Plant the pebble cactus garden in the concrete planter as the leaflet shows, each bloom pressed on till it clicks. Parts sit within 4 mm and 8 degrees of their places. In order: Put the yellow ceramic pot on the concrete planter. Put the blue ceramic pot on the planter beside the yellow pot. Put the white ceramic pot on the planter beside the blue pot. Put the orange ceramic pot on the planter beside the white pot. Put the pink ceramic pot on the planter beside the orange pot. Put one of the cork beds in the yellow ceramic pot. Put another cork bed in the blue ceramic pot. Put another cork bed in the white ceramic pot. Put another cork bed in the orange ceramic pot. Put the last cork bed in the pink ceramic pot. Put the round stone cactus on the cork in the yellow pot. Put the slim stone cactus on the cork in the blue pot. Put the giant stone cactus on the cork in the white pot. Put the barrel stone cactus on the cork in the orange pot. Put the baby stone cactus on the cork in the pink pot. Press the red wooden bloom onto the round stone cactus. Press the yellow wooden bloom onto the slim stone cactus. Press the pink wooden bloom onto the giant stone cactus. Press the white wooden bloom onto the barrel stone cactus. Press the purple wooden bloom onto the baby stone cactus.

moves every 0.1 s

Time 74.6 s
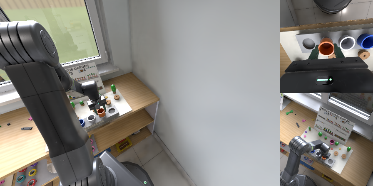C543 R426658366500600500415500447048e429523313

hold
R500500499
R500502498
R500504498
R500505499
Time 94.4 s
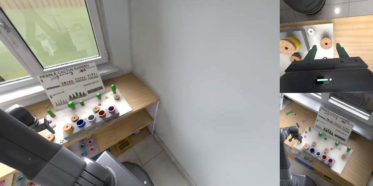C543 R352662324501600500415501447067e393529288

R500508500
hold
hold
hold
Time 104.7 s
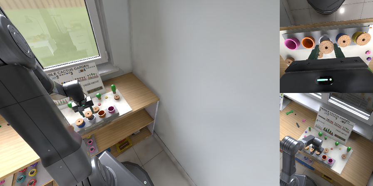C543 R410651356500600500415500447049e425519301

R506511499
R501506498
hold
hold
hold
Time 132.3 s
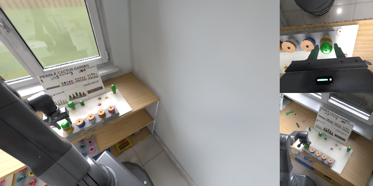C543 R379652336500600500415500447052e412520292

R501479499
R500473500
R493473504
R485479509
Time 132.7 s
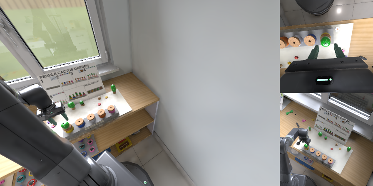C543 R378642337500600500415500447052e418517287

R473488517
R462494524500500500489
R456499527
R456502528
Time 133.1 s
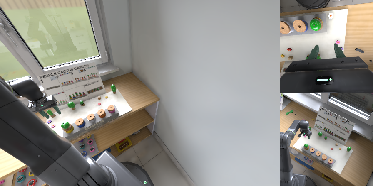C543 R360639348501600500415500447048e409521293

R457504528
R457506527
R457508526
R457509526
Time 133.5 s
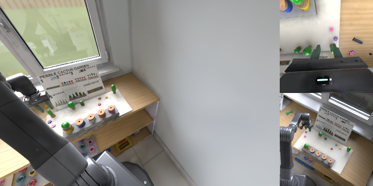C543 R341642360501600500415501447041e395532302

R462511524
R469514520
R480514513
R490512506
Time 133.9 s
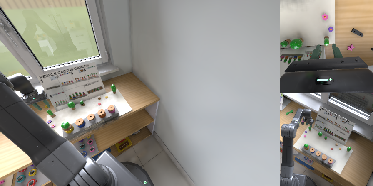C543 R329648368501600500415500447041e385544309

R497506501
R500501500
hold
hold
R501506499
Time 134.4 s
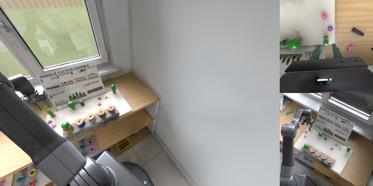C543 R328649368500600500415500447041e384545310

R502513499
R502521499
R501524500
R500522500
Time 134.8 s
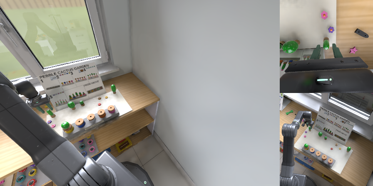C543 R329658368500600500415500447041e381548311

R501518499
R501511499
R501506499
R501503500
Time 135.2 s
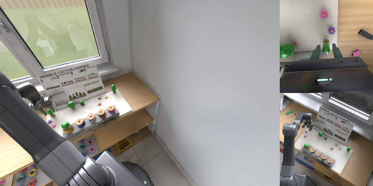C543 R329664368500600500415500447041e380551313

hold
hold
R500499499500500501475
hold
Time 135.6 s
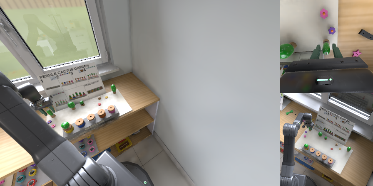C543 R329664368500600500415500447041e380551313

R501499500500500500500
hold
hold
hold
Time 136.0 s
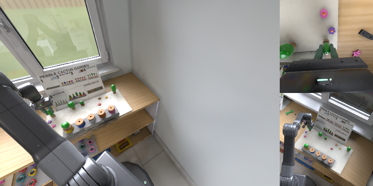C543 R329664368500600500415500447023e380551313

R501491499
R501481499500500500490
R502475499
R506473497
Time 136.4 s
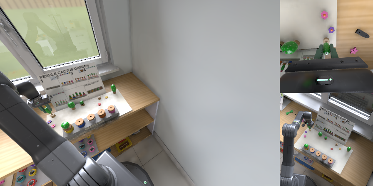C543 R329658368500600500415500447023e382548311

R520475493
R535478488
R546482485
R550485483
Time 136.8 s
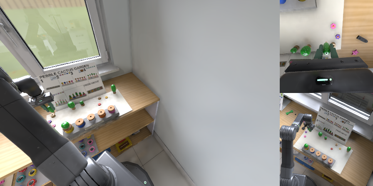C543 R345648363499600500415499447023e392536306

R552488482
R553490482
R553491482
R554491482
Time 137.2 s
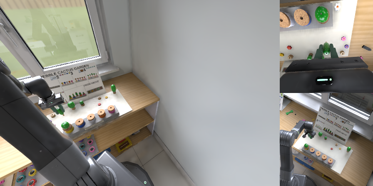C543 R365644356499600500415499447023e407525300

R554493482
R552495482
R547499483
R540503486
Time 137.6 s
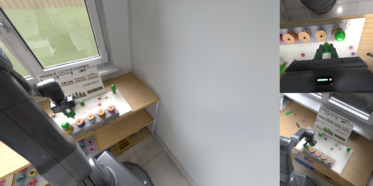C543 R390642348499600500415499447023e420517293

R526507491
R513508495
R504506498
hold
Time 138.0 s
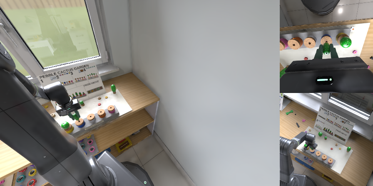C543 R395645346500600500415500447023e423517292

hold
hold
R501500500
R501502500
R500504499
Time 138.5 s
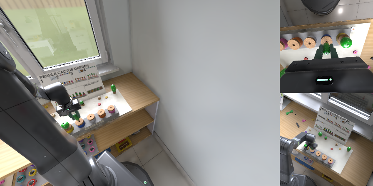C543 R395646346500600500415500447023e422517293

R500504499
R500504499
R501505499
R501505499
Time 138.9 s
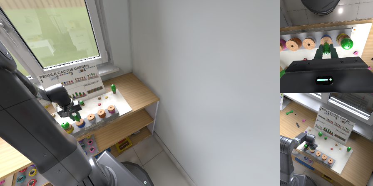C543 R395648346500600500415500447023e421517294

R500505500
R500505500
R500505500
R501505499
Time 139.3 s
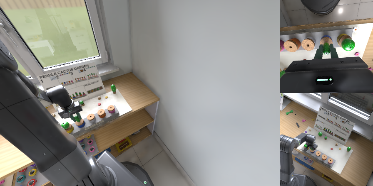C543 R395651346500600500415500447023e420518296

hold
hold
hold
R500500500500500500514
R500500499500500500511
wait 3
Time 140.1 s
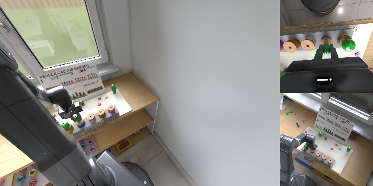C543 R395651346500600500415500447023e419519296

hold
hold
hold
hold
R500499500
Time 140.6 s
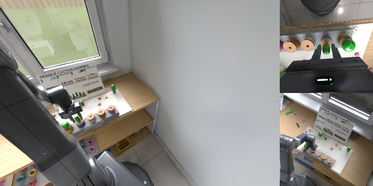C543 R395652346500600500415500447034e419519296

R500495500
R501487500
R501476499
R501466499
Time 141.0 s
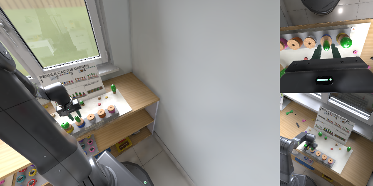C543 R395644346500600500415500447034e422517293

R502463503
R505467511
R511476524
R518486538
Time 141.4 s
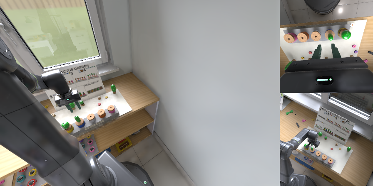C543 R398631354499600500415500447034e429514288

R522495547500500500523
R523501550
R524503551
R524503551
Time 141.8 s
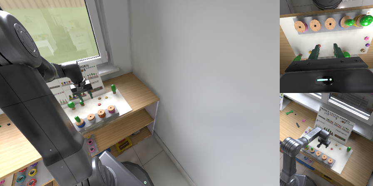C543 R409631376499600499415499447057e429518301

R523503550
R523503550
R523503550
R524503550
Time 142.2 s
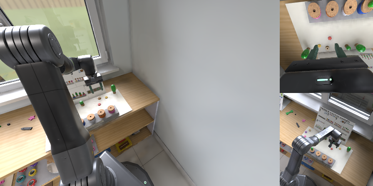C543 R419633398499600499415499447057e429526318

R524503550
R523503550
R523503549
R523504549
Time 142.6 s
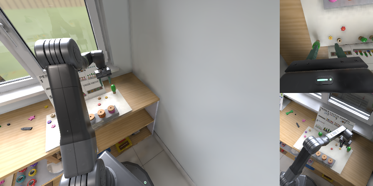C543 R429635421499600499415499447057e432537334

R520510544
R516518534
R511520522
R505517510
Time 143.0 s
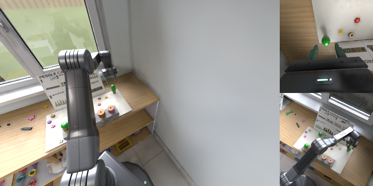C543 R435642434499600499415499447057e434551347

R501510502
hold
R500500498
hold
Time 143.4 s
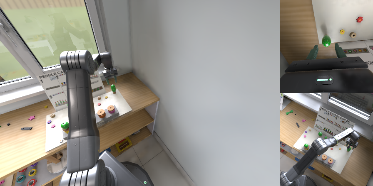C543 R435645435500600500415499447057e434552348

R500499499
hold
hold
R500498498
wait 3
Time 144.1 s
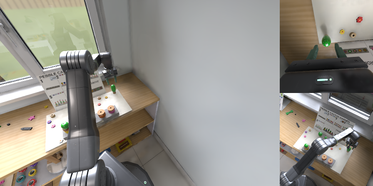C543 R435644435500600500415500447057e434552348

R500506499
R500514499
R500523499
R500528499
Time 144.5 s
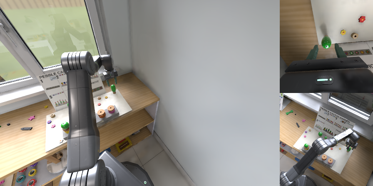C543 R435650435500600500415500447057e434554350

R500527498
R500521498
R500513499
R500507499
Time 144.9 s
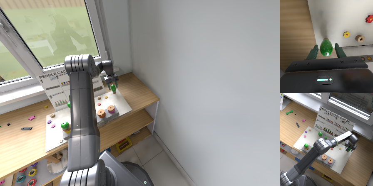C543 R435660435500600500415500447057e433558352

hold
hold
R500499499500500500476
hold
hold
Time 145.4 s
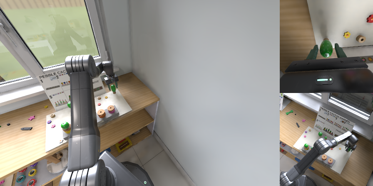C543 R435661435500600500415499447057e433559353

hold
hold
hold
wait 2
R500492499501500500490
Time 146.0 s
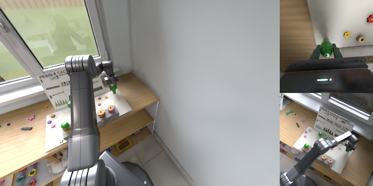C543 R435661434500600500415499447040e433559353

R500483499
R500474498
R500469497
R497471488
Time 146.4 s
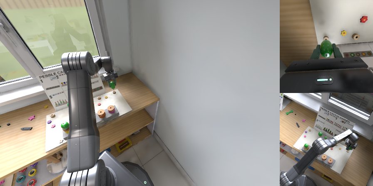C543 R435650434500600501415500447040e434554349

R493475477
R489480464
R487484455
R485488451
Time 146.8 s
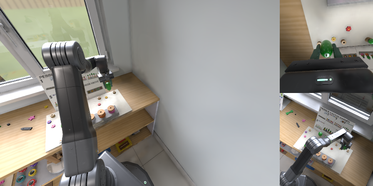C543 R431643420500600501415500447040e433541338

R485490450
R485491450499500500500
R485492450
R484494450
